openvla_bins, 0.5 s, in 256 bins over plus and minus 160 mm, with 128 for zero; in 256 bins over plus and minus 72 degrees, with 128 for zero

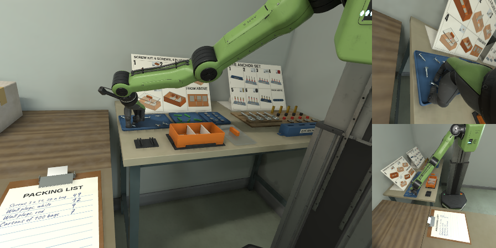R -221 13 855, -10 94 34, 24 -31 92, 7, tips 18 31 106, 18 62 108, 7 43 74, -10 40 66. Base. Camera 1156, 11 -92 -37

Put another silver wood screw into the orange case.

128 128 128 128 128 128 0 128 130 128 128 123 128 128 128 128 128 128 128 128 128 128
